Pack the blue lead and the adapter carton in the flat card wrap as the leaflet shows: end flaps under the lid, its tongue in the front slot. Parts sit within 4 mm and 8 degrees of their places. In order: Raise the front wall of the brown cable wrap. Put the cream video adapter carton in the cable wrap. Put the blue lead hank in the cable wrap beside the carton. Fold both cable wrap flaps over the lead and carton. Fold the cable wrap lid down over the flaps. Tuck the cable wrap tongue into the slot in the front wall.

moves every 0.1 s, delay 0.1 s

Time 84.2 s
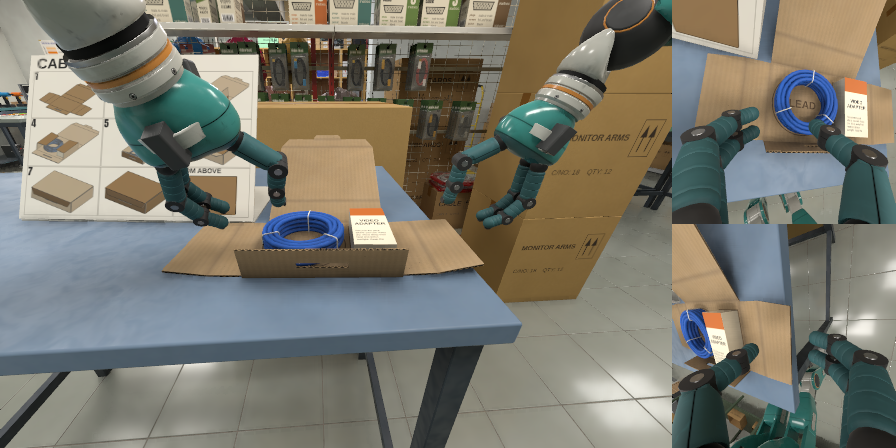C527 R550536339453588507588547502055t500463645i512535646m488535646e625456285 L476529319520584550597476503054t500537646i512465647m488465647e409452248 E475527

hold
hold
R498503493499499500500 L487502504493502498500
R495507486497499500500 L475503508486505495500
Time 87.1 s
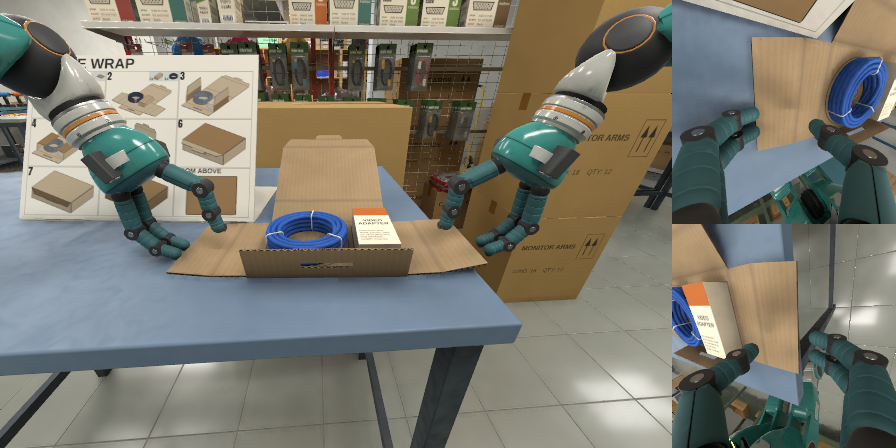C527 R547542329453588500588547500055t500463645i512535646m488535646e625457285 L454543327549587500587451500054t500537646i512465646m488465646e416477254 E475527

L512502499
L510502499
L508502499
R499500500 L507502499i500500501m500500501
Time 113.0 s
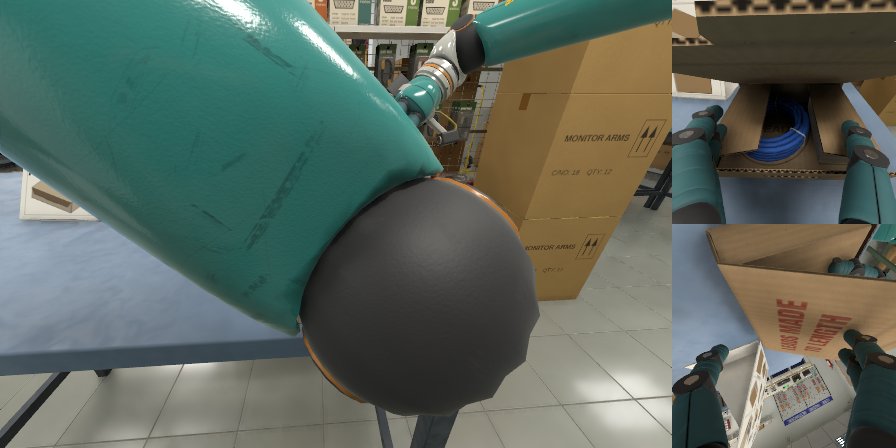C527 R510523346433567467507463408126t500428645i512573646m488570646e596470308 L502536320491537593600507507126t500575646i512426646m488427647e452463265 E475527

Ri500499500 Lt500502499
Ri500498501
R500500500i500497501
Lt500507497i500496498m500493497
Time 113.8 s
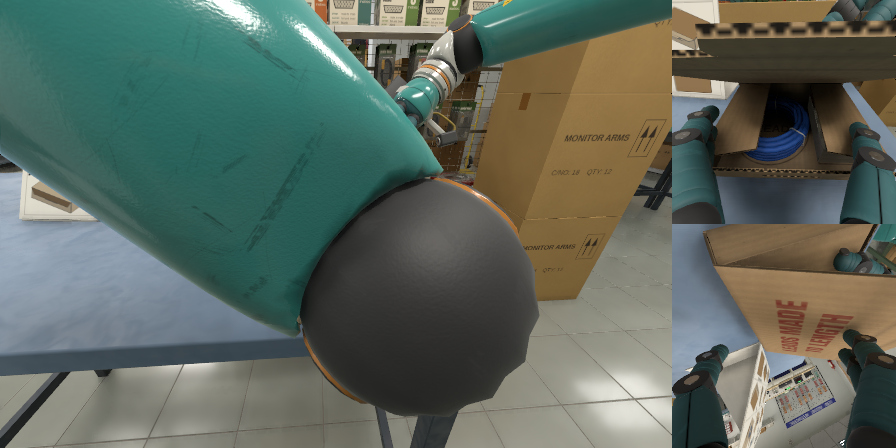C527 R510524346434568468506462408125t500428645i512572646m488570646e595470308 L502536320491537592600506507126t500583641i512422645m488415642e452463265 E475527

Ri500497501 Lt500496503m500506503
Lt500488506m500508504
Lt500485507m500507503
Ri500497501 Lt500487506m500506503
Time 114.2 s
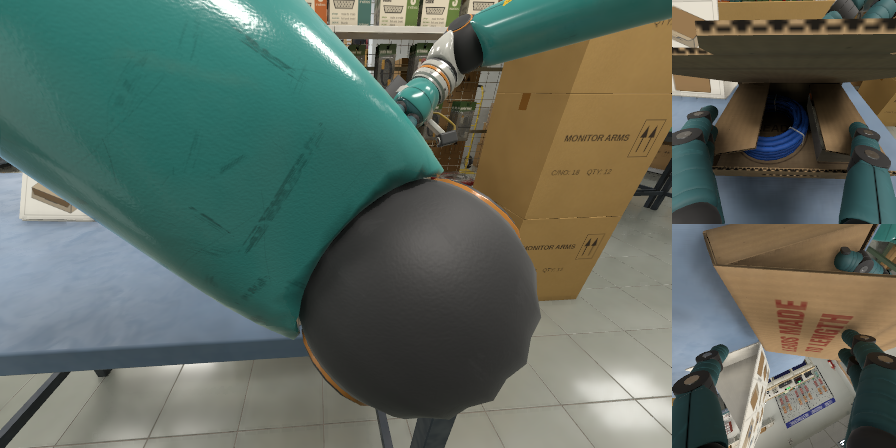C527 R510524346434568468506463408125t500428645i512571646m488570646e595470308 L502536320492537592600506506126t500579644i512421645m488418643e452463265 E475527

Lt500490505m500508504
Ri500497502 Lt500492504m500510505
L499502501500499501500t500491503m500512505
Lt500491503
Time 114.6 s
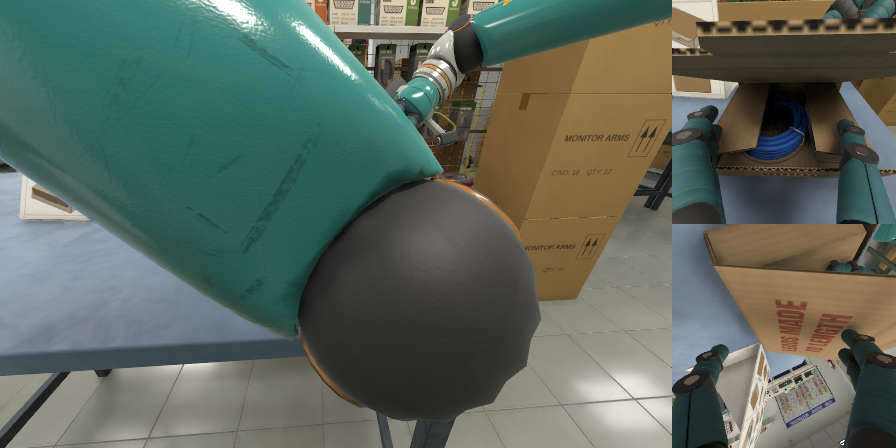C527 R510524346434568468506462408125t500428646i512570647m488570646e595470308 L502536320491537592600507506126t500569649i512421645m488423646e452463265 E475527

Lt500491503
L499503500499500502500
Ri500498500 L499503501499500506500
L500503501499500508500
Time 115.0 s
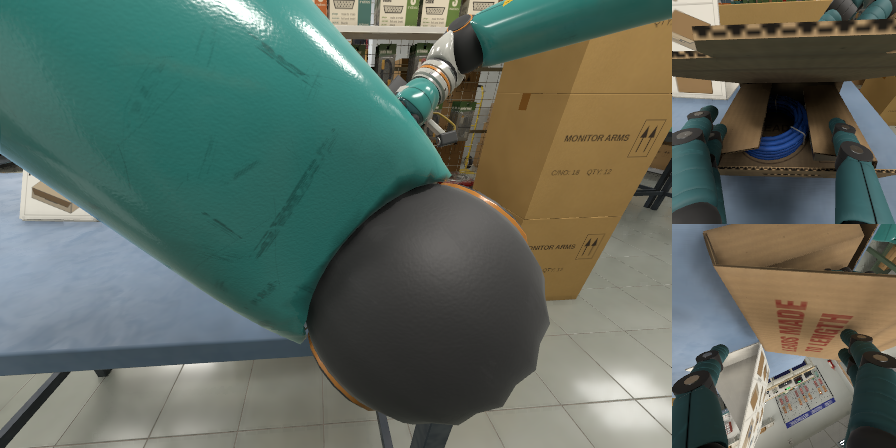C527 R510524346434568468506462408124t500428646i512570647m488570646e595470308 L502536320490537592599509507120t500561652i512421645m488427647e453463265 E475527

L500503501499499508500m500493497
L500504501499499507500
L501505501m500492496
Ri500499500 Lm500497499
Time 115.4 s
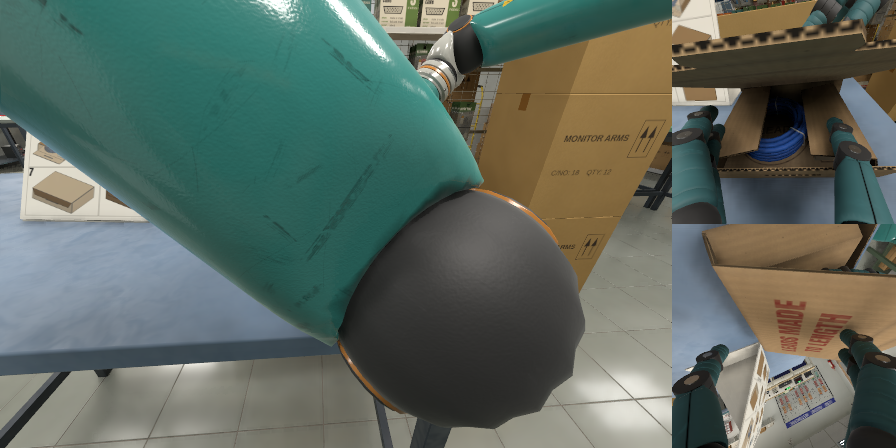C527 R510524346434568468506463408124t500428646i512569647m488570646e595470309 L503536320488535593598517507119t500559652i512421645m488423646e456463265 E475527

Ri500500499
R500501501500500500500i500500499 L500501501500500500500
Ri500501500 Lm500501500
Ri500500501 L500500501
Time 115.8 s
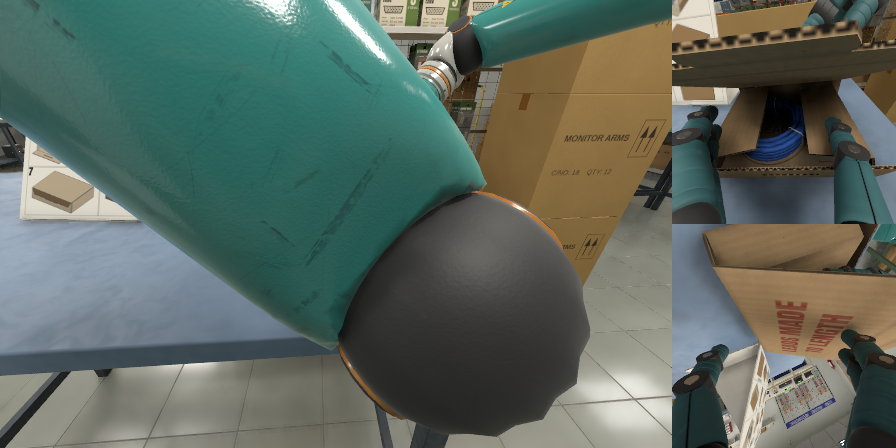C527 R510524346434567468506462408125t500428646i512570646m488570646e595470309 L503535320489535593599515506119t500558652i512421645m488421645e456463265 E475527

hold
hold
hold
Lt500504499i500505502m500503501
L500503500499500505500t500508493i500514502m500513501e508497500
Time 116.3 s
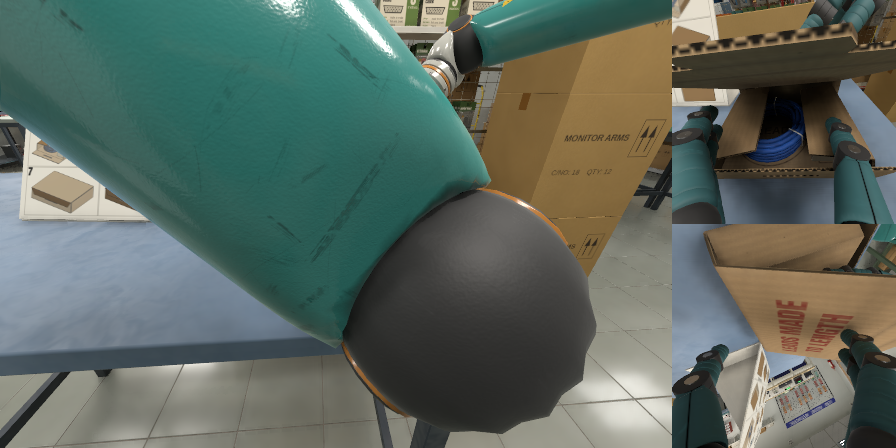C527 R510524346434568468506462408124t500428646i512570647m488570646e595470308 L503535320488535593599516507119t500558652i512421645m488422645e456463265 E475527

L500504500499500508500t500511495i500507503m500507502e515495499
Lt500498499i500513504m500513504e512497499
Ri500501500 Lt500478501i500523504m500522504
L501506499498500502500t500467499i500531503m500531503
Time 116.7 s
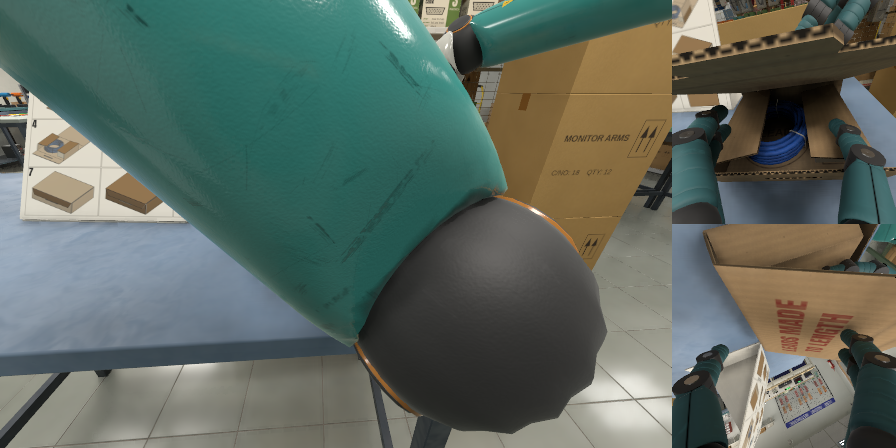C527 R510524346434567468507462408124t500428646i512570647m488570646e595470308 L503535320486533593597521507112t500561649i512431648m488432648e460461265 E475527

Ri500501499 L500505500i500525501m500525501e509497500
L500502501t500482495i500516498m500516498
L501500500500500502500t500537494i500478495m500476494
Lt500548493i500474496m500468494
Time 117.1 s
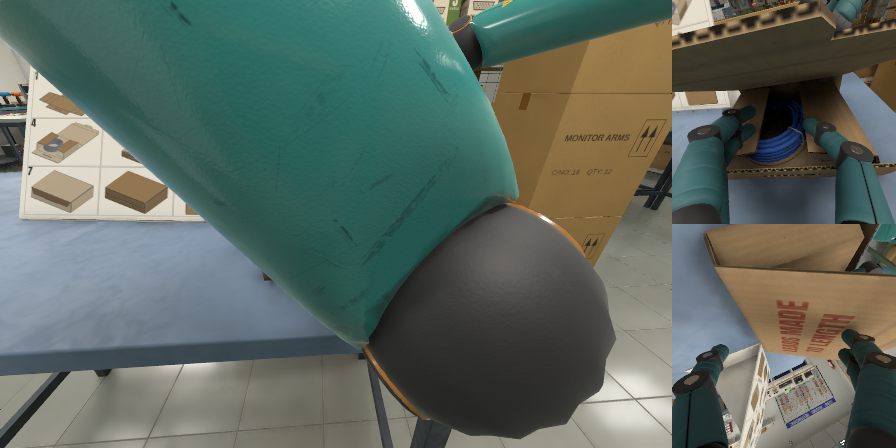C527 R510524346434568468506462408125t500428646i512571646m488570646e595470308 L504536320486535593597523506050t500529648i512462651m488460650e462460264 E475527

Lt500549490m500465492
R500501500 Lt500536488m500488497
Lt500527489m500502500
Lm500507503
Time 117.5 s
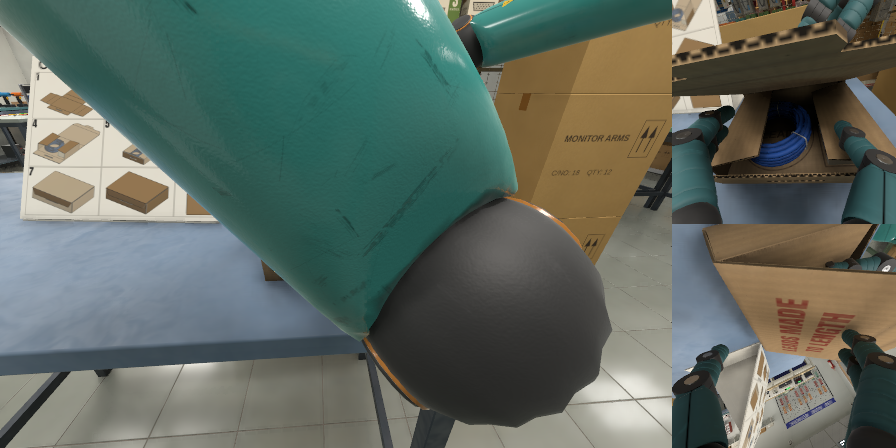C527 R510524346434568468506462408125t500428646i512571646m488570646e595470309 L503535321485533593597522508119t500569644i512438647m488428644e462460264 E475527

Lt500515494m500506502
Ri500499501 Lt500506497
Lt500502500
Lt500498501
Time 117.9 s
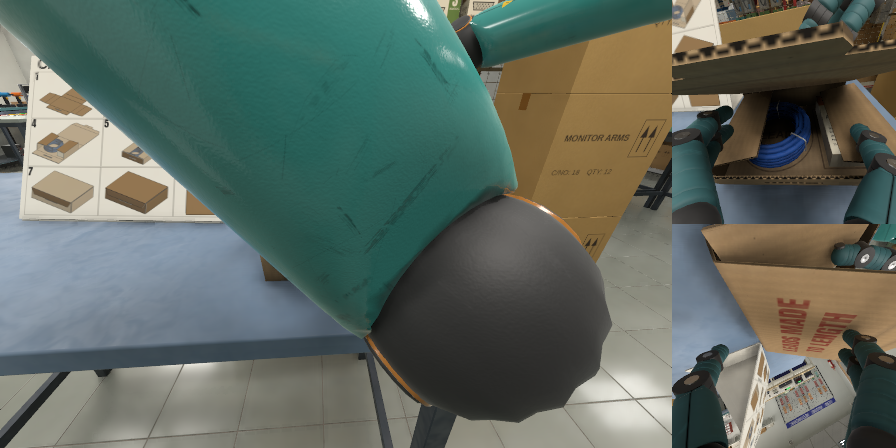C527 R510524346434568468506462408125t500428646i512571646m488570646e595470309 L503535321485533593597521509126t500581639i512437647m488435646e462460265 E475527

L500506497497501501500t500504500i500491500m500492500
Ri500499501 L495504498496501497500t500503502i500489500m500491501
L493503499496501494500t500500503m500492500
Ri500498501 L495504499498501493500t500495504
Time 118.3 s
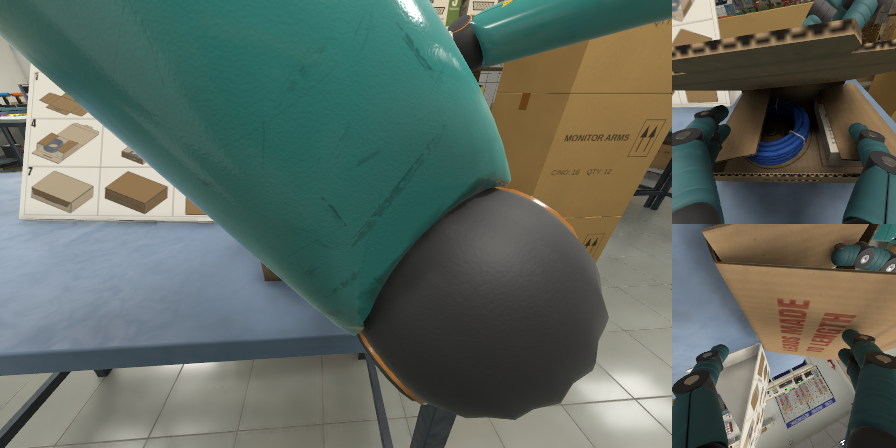C527 R510524346434567468506462408125t500428646i512571647m488570646e595470309 L503535320486536592598517508126t500581641i512429647m488428646e460460265 E475527

L498504499500501494500t500492505
Ri500498500 Lt500492504
Lt500493503
Lt500495502
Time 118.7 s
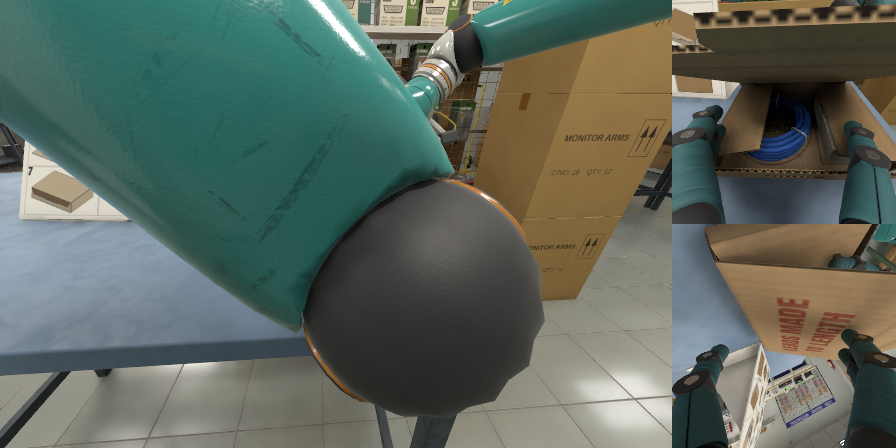C527 R510523346434568468506462408125t500428646i512570647m488570646e595470309 L502536320491537592599508507126t500576645i512426647m488425646e455460265 E475527

Lm500501500
hold
Lt500499500
Lt500500499m500501501
Lt500501500
Ri500498500 L499502501t500501500
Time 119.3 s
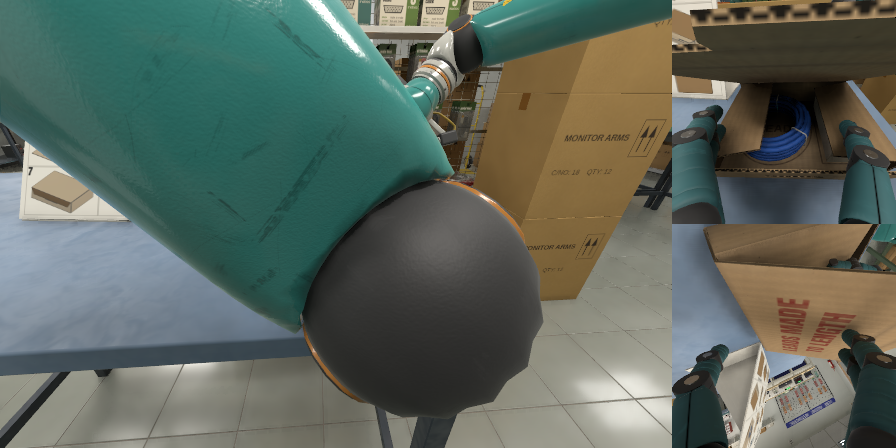C527 R510524346434567468506462408125t500428646i512571647m488570646e595470309 L502536320491537592599509507126t500572646i512426647m488425646e455460265 E475527

L498502501500499499500
L496501501
L496501500t500501499
L496502500
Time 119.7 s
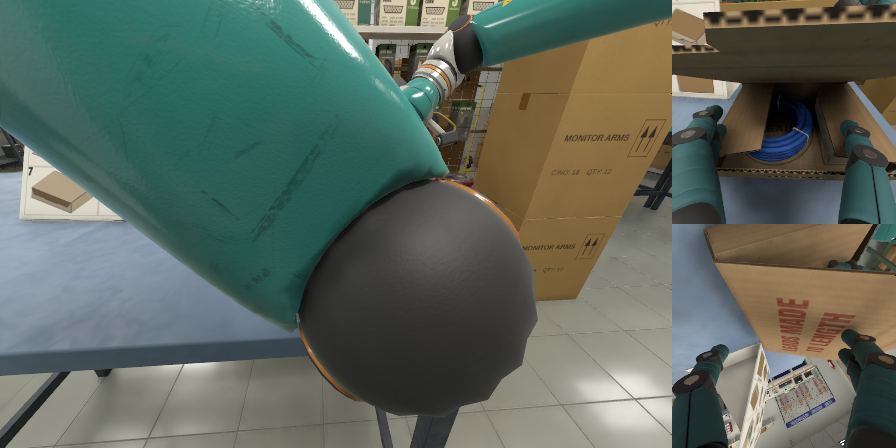C527 R510524346434567468506462408125t500428646i512570646m488570646e595470309 L501536320490537592599508507126t500574646i512426647m488426647e455460265 E475527

hold
Ri500498501 L498502501499500499500
hold
Ri500499501
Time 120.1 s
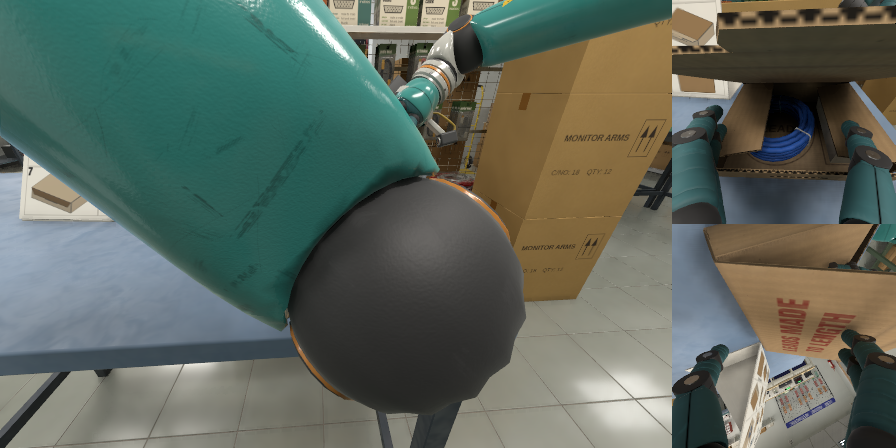C527 R510524346434568468506462408125t500428646i512570646m488570646e595470309 L500536320490538592599508507126t500574645i512426647m488426647e454460265 E475527

hold
Ri500499501
L497502500500500500500t500499501
L496502500
L496502500500500500500t500498501m500500499
L496502501m500499499
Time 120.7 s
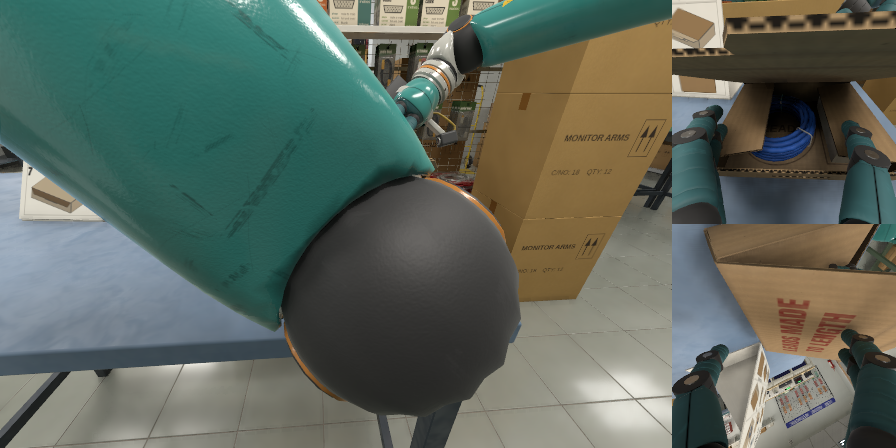C527 R510524346434567468506462408125t500428646i512570647m488570646e595470309 L500536320490538592599508507126t500575646i512426647m488427647e454460265 E475527

L497502501
Lt500499500
Ri500499500 Lm500497499
hold
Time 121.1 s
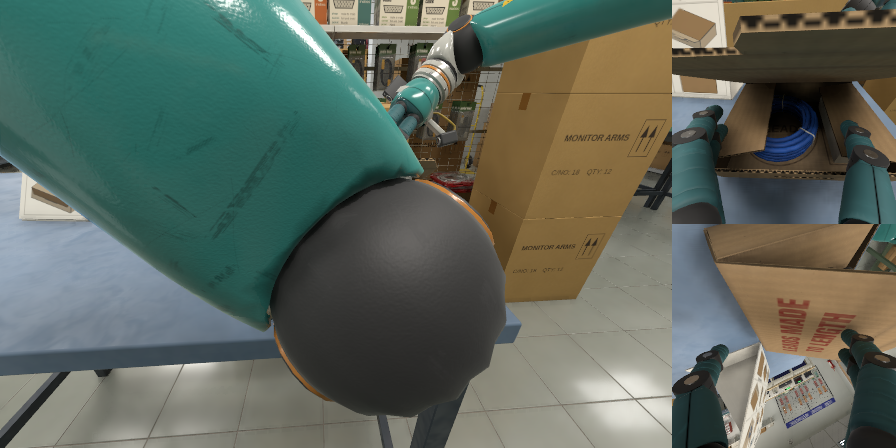C527 R510524346434567468506462408125t500428646i512570647m488570646e595470309 L499536320490538592599508507126t500574646i512426647m488428647e453460265 E475527

L500498500500500500500
L501491499500501501500
Ri500499500 L511488499
L531493501500501502500m500500501
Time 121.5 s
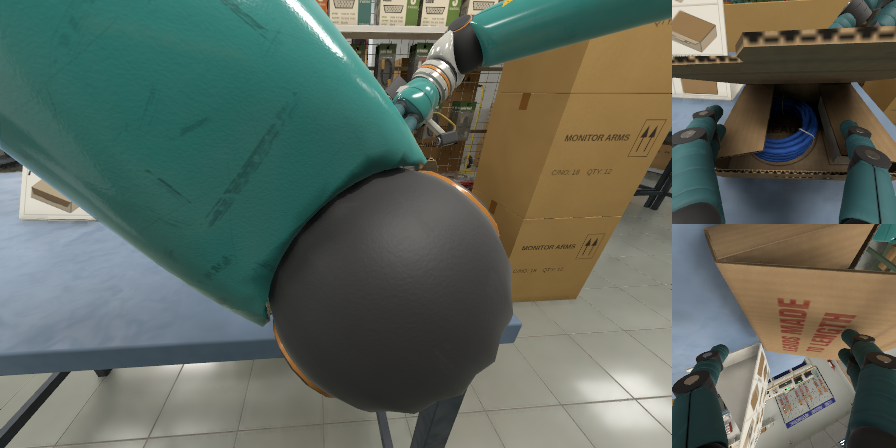C527 R510524346434568468506462408125t500428646i512571647m488570646e595470308 L499535320491538592599509507126t500573646i512426647m488425646e453458264 E475527

L538500502499500504500t500501500
L526504501499500506500t500502500m500501501
L510504500500500506500
L501503500500500505500m500501500e510499499
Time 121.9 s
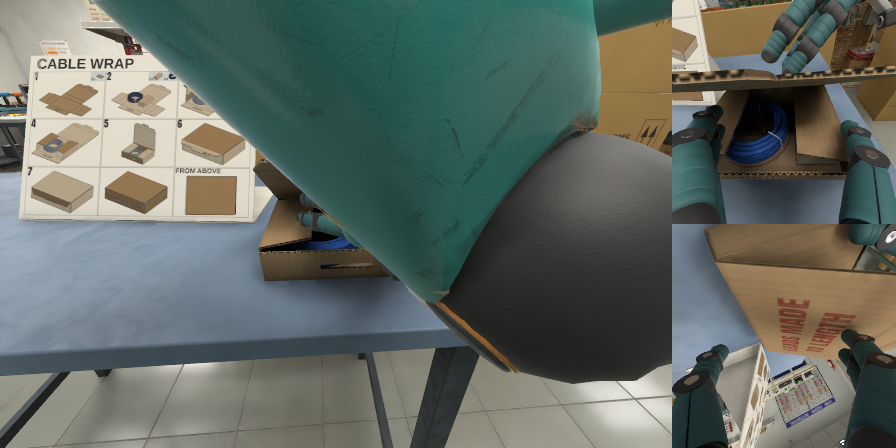C527 R510524346434567468506462408125t500428646i512570647m488570646e595470308 L512534320489538592599515506126t500574646i512426647m488425647e463460264 E475527

L499502500
L500501501500500501500
hold
Lt500499500
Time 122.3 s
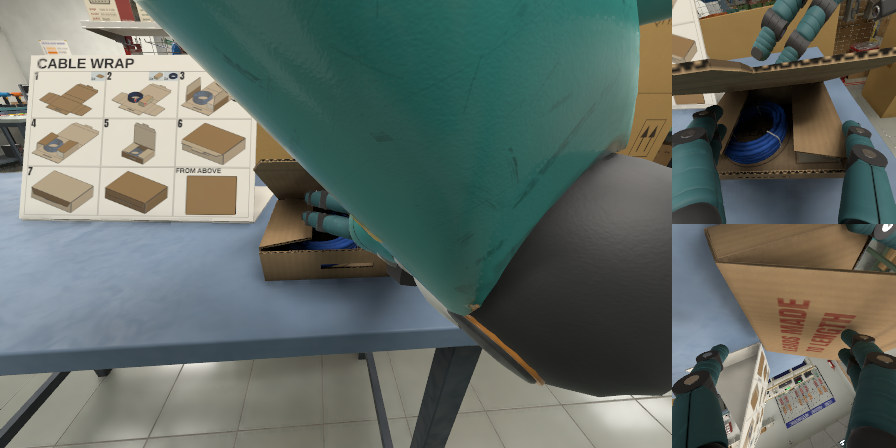C527 R510524346434568468506462408125t500428646i512570646m488570646e595470309 L512534320487537592598519506126t500576646i512426647m488426647e466460264 E475527

hold
Ri500500501 L499501500
L498501500t500499500
L497502500
L496502500t500499500
L496501499
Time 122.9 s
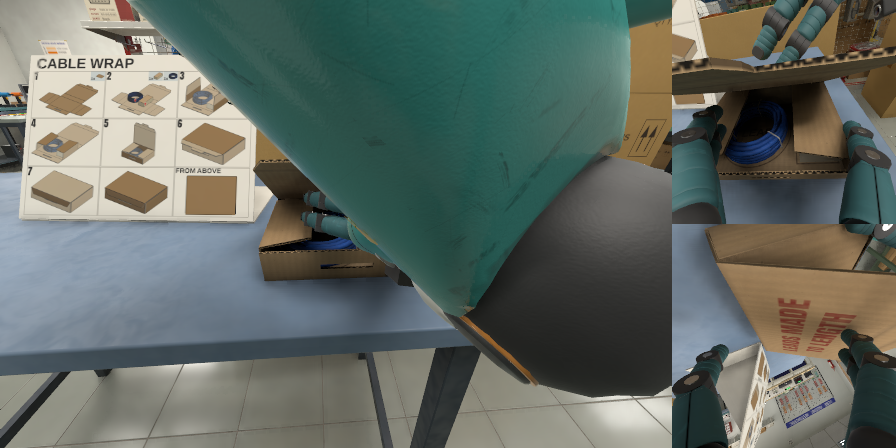C527 R510524346434568468506462408125t500428646i512570647m488570646e595470308 L512534320487537592598519506126t500576645i512426647m488426647e466460264 E475527

Ri500500499
hold
L500501500t500498501
hold
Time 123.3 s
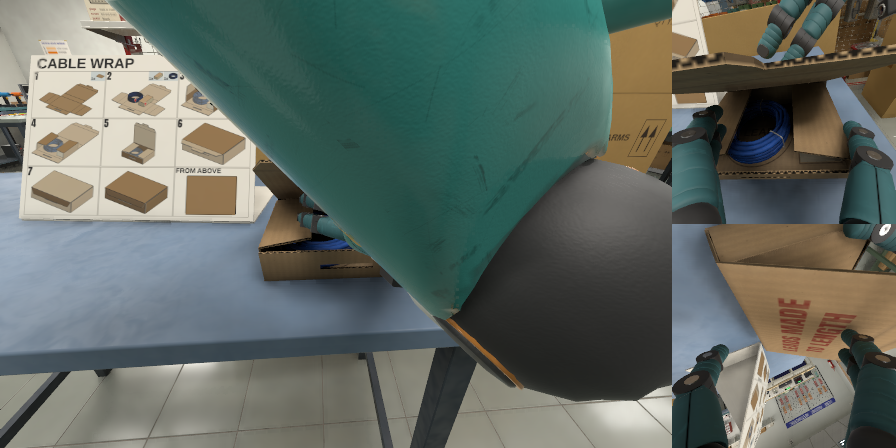C527 R510524346434567468506462408125t500428646i512570647m488570646e595470309 L511534320487537592598519506126t500576645i512426647m488426647e465460264 E475527

L501501500t500497501
L503500500
L505498499
L504495496
L499493490498504501500t500501500
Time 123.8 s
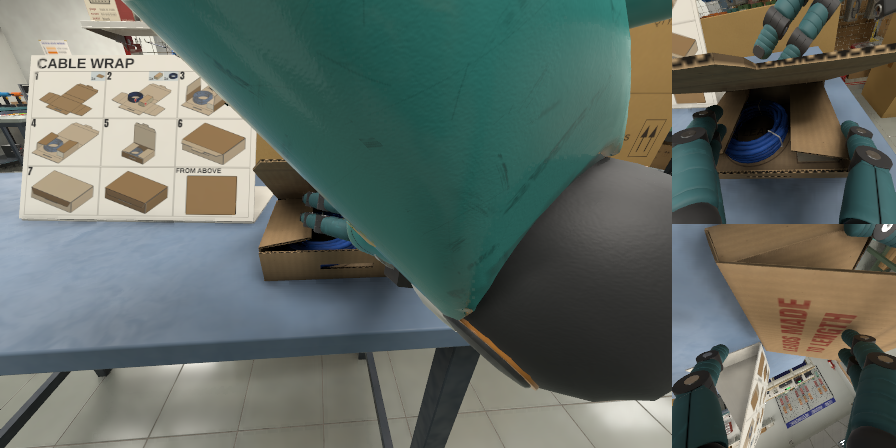C527 R510524346434568468506462408125t500428646i512571646m488570646e595470308 L512534320487537592598519506126t500574646i512426647m488426647e466460264 E475527

L491494483493511501500
Ri500500501 L484496481490517501500
L479498484489519501500t500501500
L476499487488519501500
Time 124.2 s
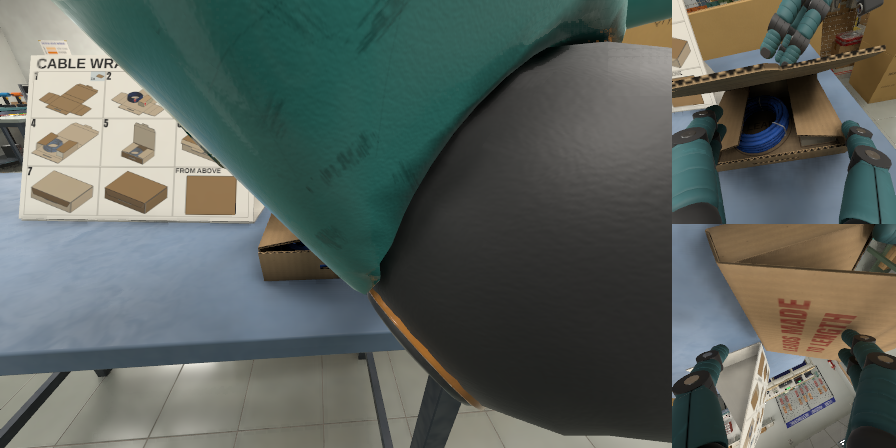C527 R510524346434568468506462408125t500428646i512570646m488570646e595470308 L509532314500545590597520490126t500575646i512426647m488426647e457452264 E475527

L474500488488519501500e447477486
L470500487488518501500e426498481
L465499485488517501500e418507474
R497506497500500499500i500501499 L468499486487510501500e444497476
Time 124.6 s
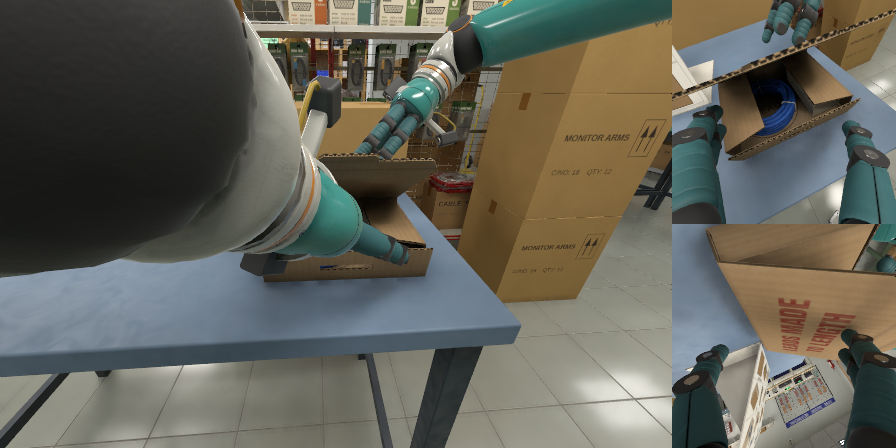C527 R510524346433567468507462408125t500428646i512570647m488570646e595470308 L498532308522559577590518460126t500575646i512426647m488426647e432444258 E475527

R492511492501499496500 L483496491483498503500e489479487
R490517488502499494500 L496497495479489504500e523465498
R489519488505499494500i500499500 L500498497478485505500e541459502
R491519488508498494500 L498499498478485505500e542466501
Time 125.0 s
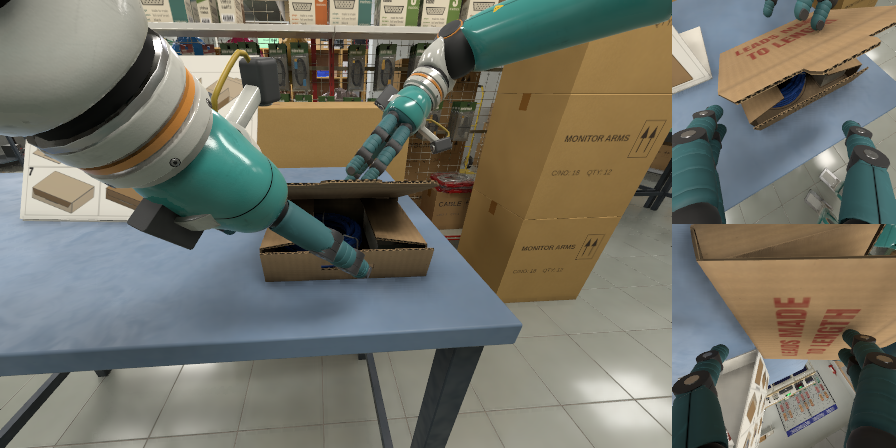C527 R507528343437571468506463407125t500428646i512572646m488570646e594470309 L490531303522577560589510456126t500575646i512426647m488426647e423437252 E475527

R494514489512499495500 L498497500479486505500e531480501
R498510490514500497500i500498501 L499498501480487505500
R501508492510500499500 L499501501478487505500e514509509
R501502496 L500500502477487505500
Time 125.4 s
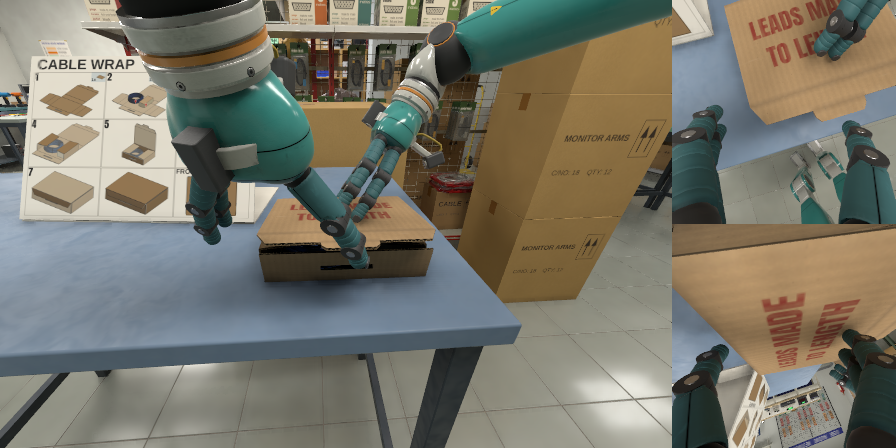C527 R505535338443579478505477403125t500428646i512571646m488570646e595468308 L489531302505593537596506473126t500575646i512426647m488426647e437428253 E475527

R500502497502500500500 L500501501480489504500
R500502497i500499500 L500501501485492503500
L500500500491496502500
R500500499501500500500 L500500500495498501500
